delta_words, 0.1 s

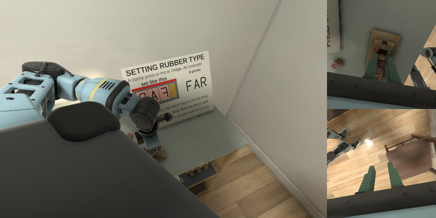R 460 343 -95, 0 100 1, 98 0 22, 29. L -50 520 288, 0 100 0, 38 0 -92, 19. Base. Head 42 46. Camera 1374, 0 72 69, 100 0 0

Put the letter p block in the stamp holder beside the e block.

R right 0 close 1 L right 0 close 19 B500500500
